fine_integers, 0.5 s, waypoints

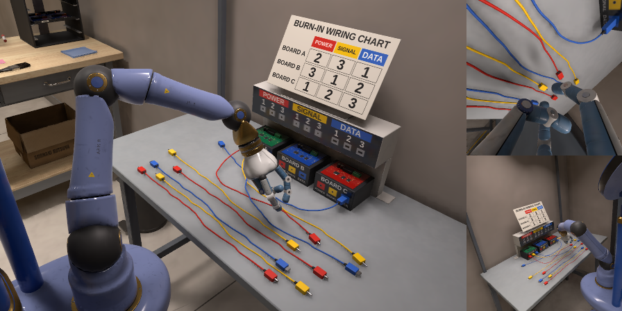R 487 -140 948, 14 -51 -85, 20 -82 53, 34, tips 0 29 103, 20 11 147, -20 12 147. Base. Camera -133 -618 1569, 59 61 -53, 73 -68 3
48733,-13970,94762,25643,3166,1050,3373,0,2873,10260,1973,1110,14684,-2007,1171,14660,0,0,0

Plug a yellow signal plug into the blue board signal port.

46638,-20172,90897,25746,-65,-225,3385,0,2863,10266,2023,1099,14615,-2037,1099,14643,-2,0,1
